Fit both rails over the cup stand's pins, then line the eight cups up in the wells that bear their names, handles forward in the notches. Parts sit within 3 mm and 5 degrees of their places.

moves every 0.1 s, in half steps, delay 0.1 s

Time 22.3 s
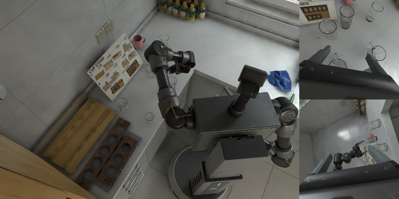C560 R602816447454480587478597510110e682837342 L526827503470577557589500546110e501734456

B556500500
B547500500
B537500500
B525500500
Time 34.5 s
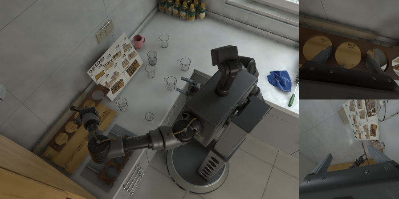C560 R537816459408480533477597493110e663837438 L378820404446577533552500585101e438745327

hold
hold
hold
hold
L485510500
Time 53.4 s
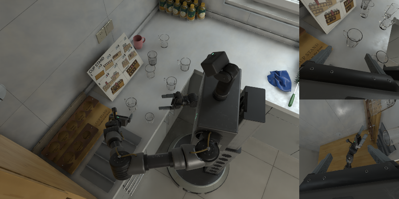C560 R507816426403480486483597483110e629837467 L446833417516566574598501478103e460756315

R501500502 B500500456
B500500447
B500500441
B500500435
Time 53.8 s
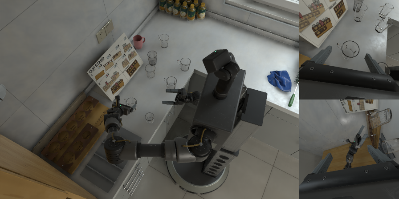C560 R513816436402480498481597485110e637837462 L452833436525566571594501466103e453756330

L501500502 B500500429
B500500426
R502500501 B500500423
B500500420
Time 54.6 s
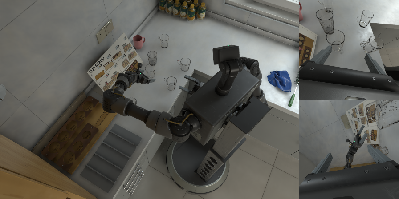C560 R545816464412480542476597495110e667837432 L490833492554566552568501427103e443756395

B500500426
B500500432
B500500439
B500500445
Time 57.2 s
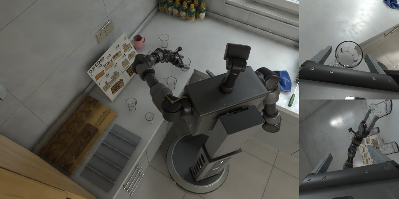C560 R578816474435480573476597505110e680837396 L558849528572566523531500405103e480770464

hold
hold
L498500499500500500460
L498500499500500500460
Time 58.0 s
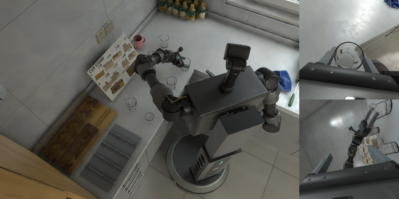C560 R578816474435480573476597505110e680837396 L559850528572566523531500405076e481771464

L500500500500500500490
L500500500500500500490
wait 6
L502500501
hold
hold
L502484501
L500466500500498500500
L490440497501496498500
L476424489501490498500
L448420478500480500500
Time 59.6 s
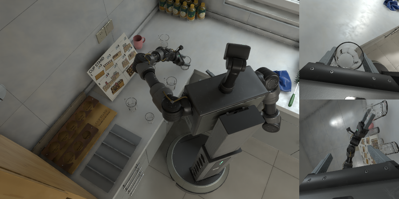C560 R578816474435480573476597505110e680837396 L559844528571566524532500405076e478766464

L426422469500472500500
L411430463500466500500e406446438
L405436461500464500500e409450428
L403442460500462500500e415458422
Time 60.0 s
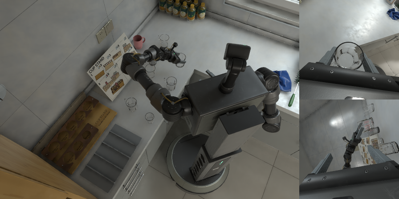C560 R578816474434480573476597505110e680837396 L543827522564566539552500415076e457753450

L401448460501462498500e422466418
L400456457501462498500
L394460455500460500500
L392468455500460500500
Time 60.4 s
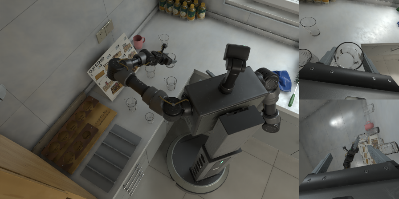C560 R578816474434480573476597505110e680838396 L522817513551565556573500432076e442747433

L394474457500460500500
L392480457498458499500e457482414
L394484455498460499500
L394492455500460500500
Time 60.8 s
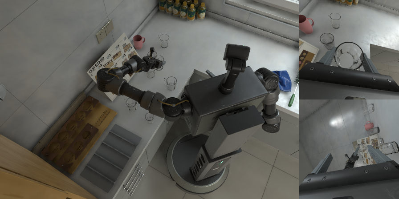C560 R578816474435480573476597505110e680838396 L503812505536565567588500453076e434745419

L391498454500458500500
L391500454499458502500
L391500452499460502500e481502417
L391500452500460500500e485500424
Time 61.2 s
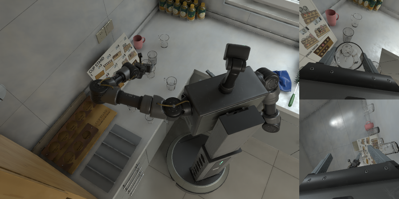C560 R578816474435480573476597505110e680837396 L479811494513565575599500483076e427746397

L392500450500458500500
L392500450500458500500
L390500450500458500500
L390500450500458500500
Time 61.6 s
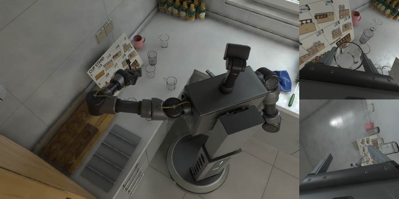C560 R578816474435480573476597505110e680837396 L460811485494565576600500508076e426747385

L392500450499458502500
L392498450498458501500
L394498449498460499500
L396498450500460500500
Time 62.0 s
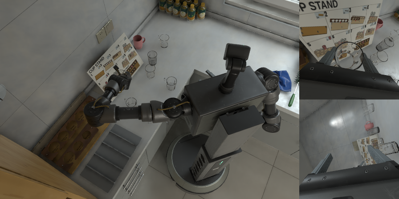C560 R578816474435480573476597505110e680837396 L437811475473566570593500537076e426750372

L400500451499462502500
L413500457499466502500
L429500464500472500500
L449498474500478500500
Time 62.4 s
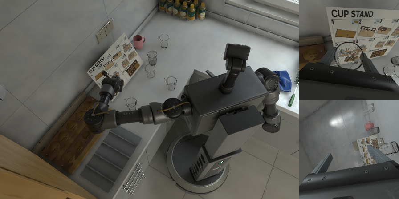C560 R578816474435480573476597505110e680837396 L417811465455566561581500559076e427752364

L465498483500486500500
L481498492
L495498496499498502500
hold
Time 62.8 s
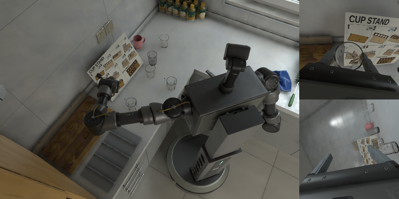C560 R578816474435480573476597505110e680837396 L409811461449566556574499568076e427752362

hold
hold
hold
B500500501
L500498500 B500500510
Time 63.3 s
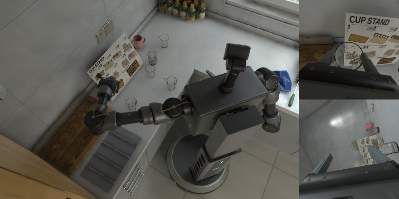C560 R578816474435480573476597505110e680837396 L410811461449565555573500568076e427752363

B500500527
L499498496 B500500544
R499498498 B500500556
L500498494 B500500561
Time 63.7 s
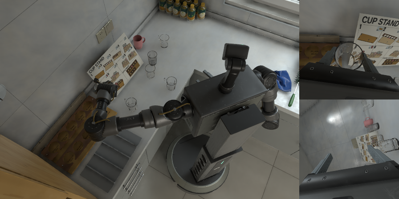C560 R572816474429480568476597503110e679837402 L404811448445566551568500573076e429752351

R499500498 L501498498 B500500557
L502498501500498500500 B500500547
B500500531
R503500503 L503498505500500500500
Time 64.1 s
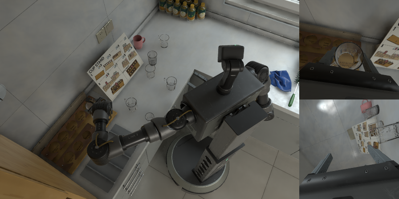C560 R555816469418480554476597499110e673837419 L396811413436565541554500584076e438752322

L502498507
hold
hold
hold
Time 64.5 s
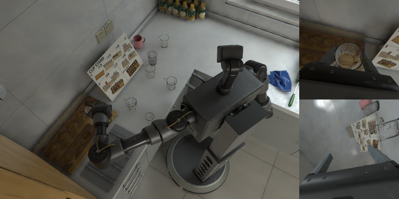C560 R555816469418480553476597499110e673837419 L396811412436566540553500585076e438752322

L499498498
L487502494500494500500
L474506488500486500500
L456512478500476500500
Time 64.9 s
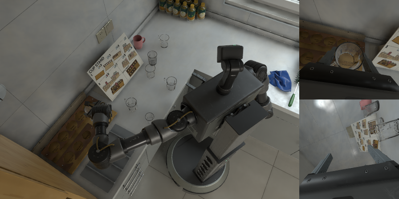C560 R555816469418480554476597499110e673837419 L395811412436566539552500585076e438752322

L440516469500468500500
L429518464500464500500
L424518460500460500500
L424518460499460502500
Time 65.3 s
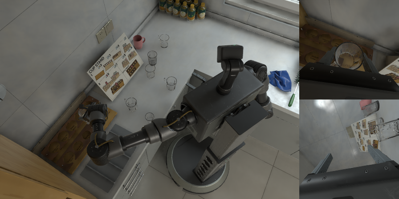C560 R555816469418480554476597499110e673837419 L381815405428566523531499595076e435751329

L424518460499458502500
L425520458500458500500e483492557
L425520458500458500500
L427518459500460500500
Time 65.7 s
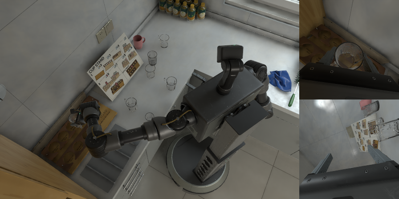C560 R555816469418480554476597499110e673837419 L366820397425566502502499600076e432750340

L432518463500462500500
L441516467500466500500
L452512473500472500500
L466506481500480500500
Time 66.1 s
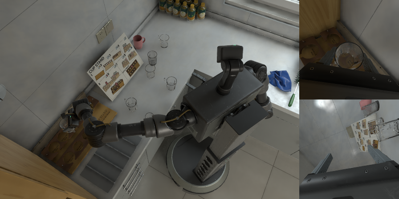C560 R555816469418480554476597499110e673837419 L353824390426566485479499598076e430751349

L479502487500486500500
L490500493
hold
hold
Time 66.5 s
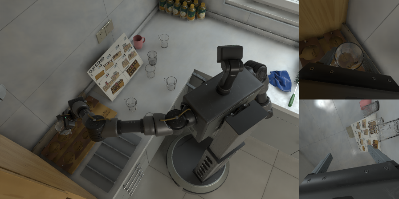C560 R555816469418480554476597499110e673837419 L348825387429566477469499595076e429753356

hold
L490498486
L476500470
L459502448
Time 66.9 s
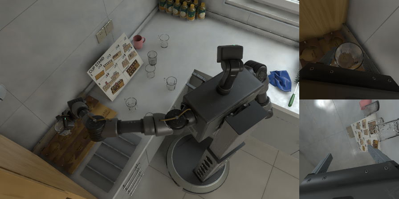C560 R555816469418480554476597499110e673837419 L346825384429566477469499595076e429753355

L448504432498498501500
L437504418e499506489
L436508420
L447522434
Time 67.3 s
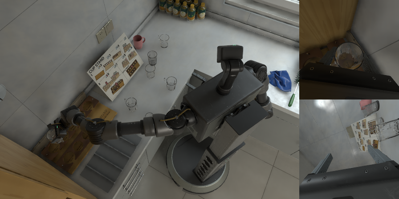C560 R555816469418480553476597499110e674837419 L334827369429566476468500595076e429755353

L464540454
L482546476
L494544492
L500538500
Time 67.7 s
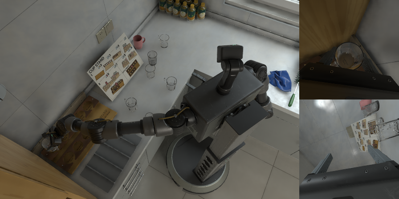C560 R555816469418480554476597499110e674837419 L329834363429566476468500595076e429760355

L502536501
L502532501
L502526499
L502514499
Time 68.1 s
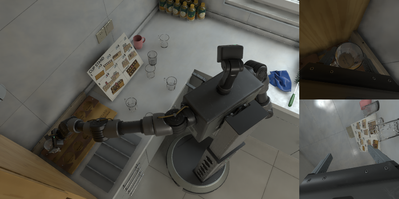C560 R555816469418480554476597499110e674837419 L329842363429566475468500595076e430766359

L502504501
hold
hold
hold
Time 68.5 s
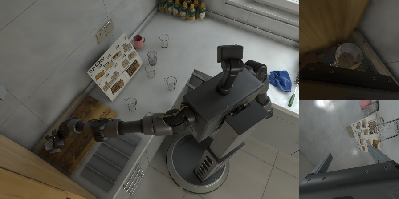C560 R555816469418480554476597499110e674837419 L329843363429565476468500595076e430768360

hold
hold
L501496498
hold
L500496500
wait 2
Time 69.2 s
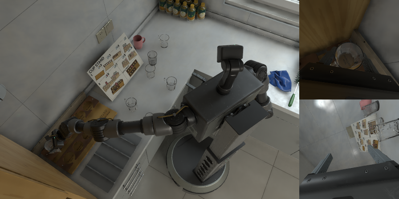C560 R555816469418480554476597499110e674837419 L329843363428565476468500595076e430768360

hold
L502500501
L501504502
L501506502
L502506501
L502506501
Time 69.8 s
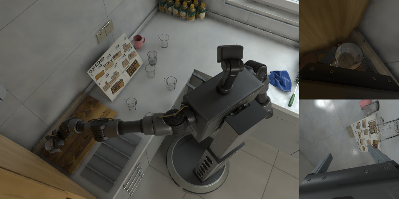C560 R555816469418480554476597499110e674837419 L329844363428565476468500595076e430769361

L502506501500500500514
L500502500500500500511
hold
L500500500
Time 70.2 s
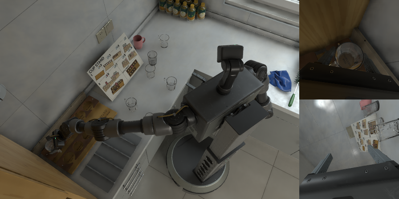C560 R555816469418480554476597499110e674837419 L329845363428565476468500595089e430770362

hold
hold
hold
L510488503
L519478506
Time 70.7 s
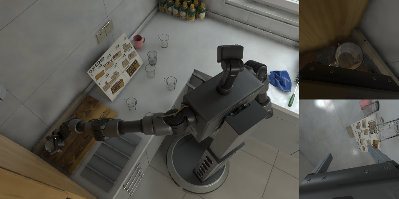C560 R555816469418480554476597499110e674837419 L329845363428565476468500595087e430770362

L529468509
L536460513500500500516
L550452521500506500500
L564448532501512498500
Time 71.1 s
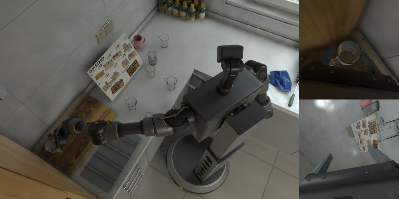C560 R555816469418480554476597499110e673837419 L334840365428565475468500595090e430762353

L571462542501524498500
L570482551501534498500
L569498554500540500500
L569500554500542500500
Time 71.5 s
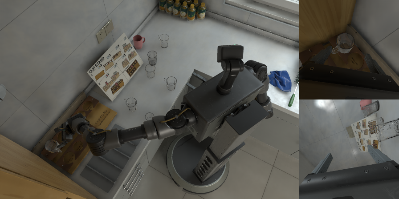C560 R555816469418480553476597499110e674837419 L347832373426566487482500598103e432756337

L569502554501542498500
L571500555501542498500
L571500557501540498500
L572500557501542498500
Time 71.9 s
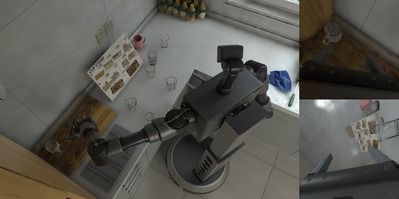C560 R555816469418480553476597499110e674837419 L363832385426566510514500599103e437756324

L571500555501542498500
L572502553501542498500
L571502555501542498500
L573500556501542498500
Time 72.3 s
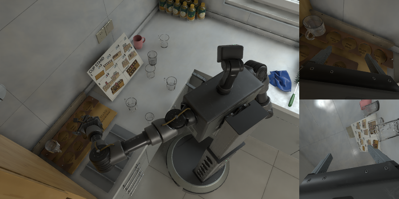C560 R555816469418480554476597499110e674837419 L377832396432567531541500591103e440756318

L574500554500542500500
L574500554500540500500
L574500552501540498500
L576500552501542498500
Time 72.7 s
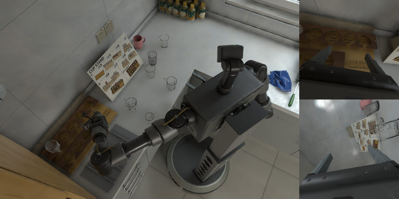C560 R555816469418480554476597499110e674837419 L392832407444567548565500576103e441756316

L574500552500542500500
L574500552498540499500
L574500552499540498500
L577498550501540498500
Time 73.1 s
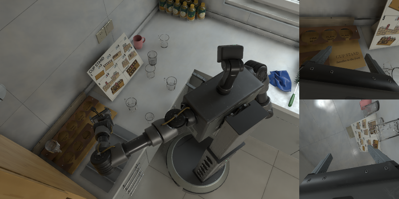C560 R555816469418480554476597499110e674837419 L407832418460568561584501554103e440757318

L577498550500540500500
Re500502500 L575498548500540500500e485494529
L575500548498540499500
L577496550500542500500
